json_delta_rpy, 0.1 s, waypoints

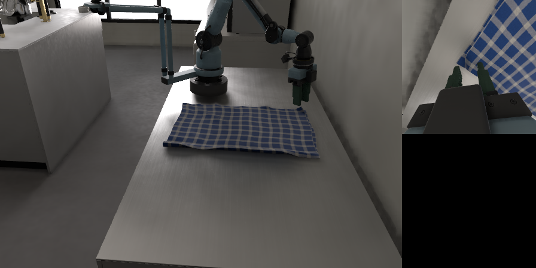R 384 100 53, 6 6 -100, 0 -100 -6, 34. Camera 1011 -885 540, -67 56 -49, 64 77 0

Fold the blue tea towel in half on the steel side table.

{"arm": {"position": {"x": -1.4, "y": 4.1, "z": -1.5}, "rotation": {"roll": 0.1, "pitch": 0.1, "yaw": 0.2}}}
